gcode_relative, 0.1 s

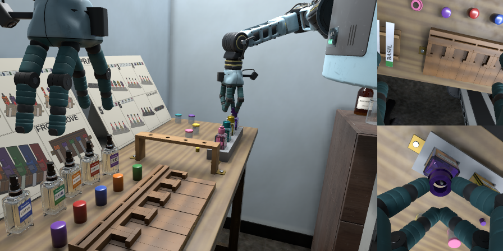R 320 -361 106, 0 0 -100, -34 94 0, 17, tips 18 -16 130, 19 17 130, -19 5 131, -19 -6 131. L 538 284 220, 0 0 -100, 0 -100 0, 112, tips 19 66 131, 19 -66 131, -19 -66 131, -19 66 131. Base. Camera 349 613 301, 11 -96 -27, -99 -13 4

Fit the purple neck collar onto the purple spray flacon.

T1 G91 G1 X-0.2 Y-0.8 Z-1.5 A0.0 B0.0 C0.0 S1.8
